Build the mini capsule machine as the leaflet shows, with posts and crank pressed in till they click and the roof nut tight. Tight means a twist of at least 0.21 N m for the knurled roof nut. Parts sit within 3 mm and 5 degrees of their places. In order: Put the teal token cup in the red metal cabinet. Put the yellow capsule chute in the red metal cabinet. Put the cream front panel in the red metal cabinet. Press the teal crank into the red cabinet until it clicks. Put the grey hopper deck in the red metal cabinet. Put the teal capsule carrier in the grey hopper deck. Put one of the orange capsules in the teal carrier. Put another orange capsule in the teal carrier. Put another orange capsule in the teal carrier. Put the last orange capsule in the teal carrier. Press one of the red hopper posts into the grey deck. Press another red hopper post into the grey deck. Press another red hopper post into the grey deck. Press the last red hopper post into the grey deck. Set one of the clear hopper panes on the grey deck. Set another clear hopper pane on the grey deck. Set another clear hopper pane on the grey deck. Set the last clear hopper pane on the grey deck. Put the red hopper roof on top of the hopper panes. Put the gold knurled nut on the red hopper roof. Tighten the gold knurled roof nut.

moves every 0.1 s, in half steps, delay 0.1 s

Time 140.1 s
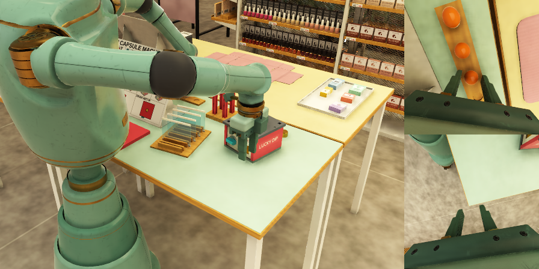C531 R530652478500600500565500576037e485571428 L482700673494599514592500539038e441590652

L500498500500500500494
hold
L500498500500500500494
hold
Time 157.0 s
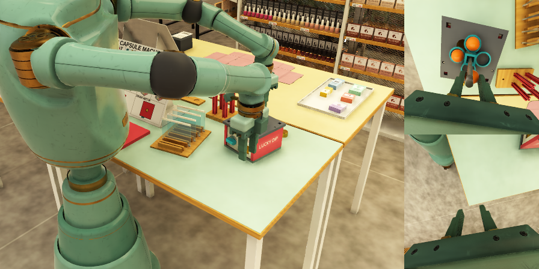C531 R530652478500600500565500576037e485571428 L552665574499600499438500579030e491587608

L502518501
L499510502
hold
hold
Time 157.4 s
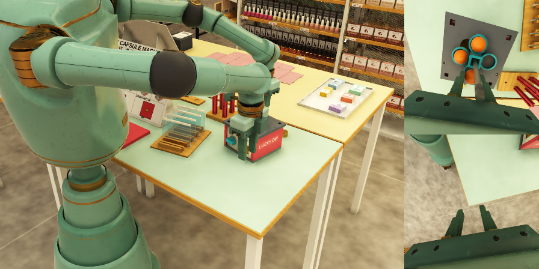C531 R530652478500600500565500576037e485571428 L553669574500600500436501577030e492590605

hold
L500506500500498500500
L500512500
L498516499502498501500
L500516500
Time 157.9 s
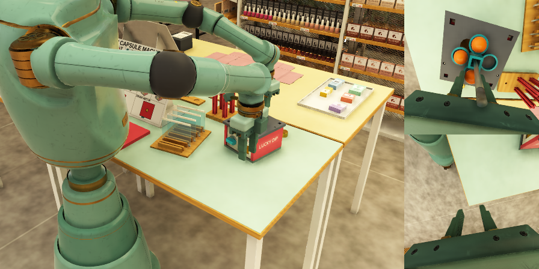C531 R530652478500600500565500576037e485571428 L553670573500600500436501576030e492591605

L500514500
L498512499498500499515
L497508500500500500504
hold
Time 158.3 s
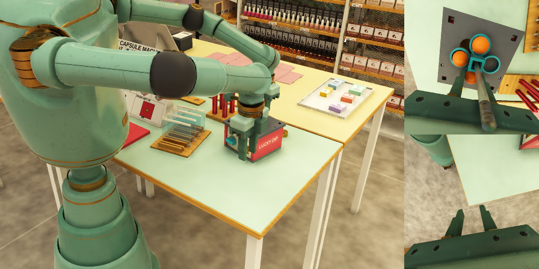C531 R530652478500600500565500576037e485571428 L553674573500600500435500576034e492593603

hold
hold
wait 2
L500482500
L500466500
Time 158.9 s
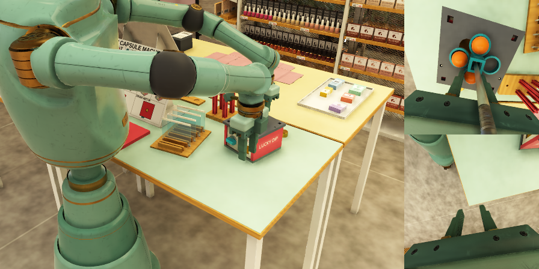C531 R530652478500600500565500576037e485571428 L553674573500600500435500576034e492593603

L496456505500498500500
L490454515501494498500
L478466541503482497500
L464480569503472497517e470468572
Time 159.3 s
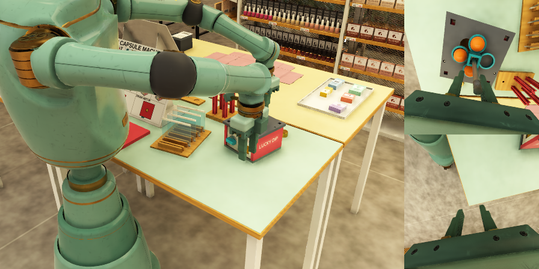C531 R530652478500600500565500576037e485571428 L552666575500600501434500575034e492588608

L457490587504466495500
L452494596505462497500
L448496597505460497500
L448496597507460498500
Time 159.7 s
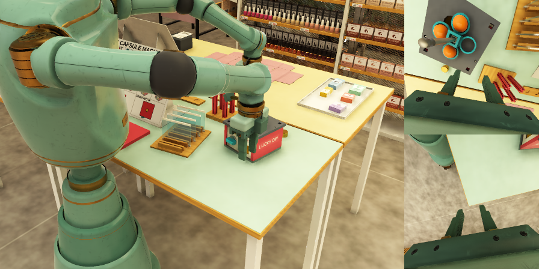C531 R530652478500600500565500576037e485571428 L543663592503600504417500556051e483582624

L448498597507460498500
L449498596507462498500
L446500596507462498500
L443500594508462499500
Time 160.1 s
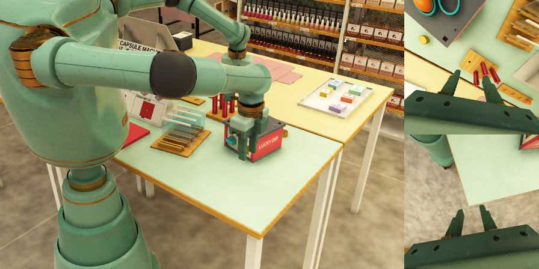C531 R530652478500600500565500576037e485571428 L532662613504599510404500530051e471580638

L440504591507462501500
L437508588507462501500
L434512586509462502500
L431516583509462502500
